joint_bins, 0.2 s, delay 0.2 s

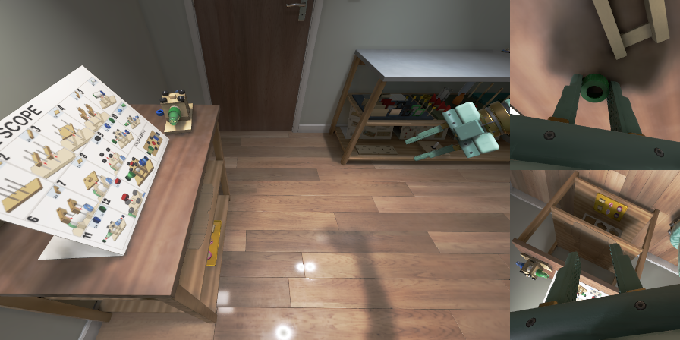R joints 76 59 -45 70 140 -106 96, 605 -387 894, 20 61 -77, -78 -38 -50, 36. L joints 109 70 -118 52 135 -81 -35, 513 636 773, 9 -6 -99, 58 81 0, 30. Torso joints 191. Base. Head 3 48. Camera 213 3 1222, 67 4 -74, 5 -100 0

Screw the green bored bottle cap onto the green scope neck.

128 128 128 128 128 128 128 83 136 131 130 133 125 119 135 64 128 128 128 128 128 128
